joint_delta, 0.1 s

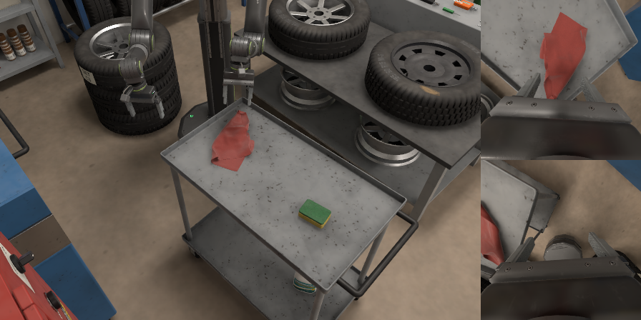R joints 40 5 70 12 -107 19, 618 -183 922, 3 8 -100, -15 -99 -9, 110. L joints 27 -2 99 1 -107 11, 573 162 956, 30 -7 -95, 4 -100 9, 81. Torso joints 807. Camera 1772 280 2001, -65 -6 -76, -6 100 -3

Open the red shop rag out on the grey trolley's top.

R500500501500500500500 L514527425541562431489
